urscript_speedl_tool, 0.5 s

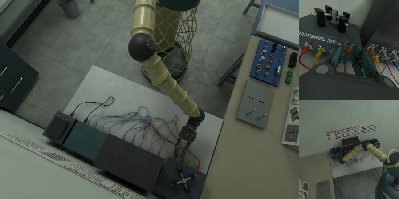R 183 1057 50, -41 34 -84, -90 0 44, 25. Base. Camera 1175, 2 95 32, 100 -2 0

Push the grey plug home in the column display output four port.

speedl(in_tool([0.009, 0.004, -0.044, 0.00, 0.00, 0.00]), a=5)
rq_move(198)
set_base([0.000, 0.000, 0.000])
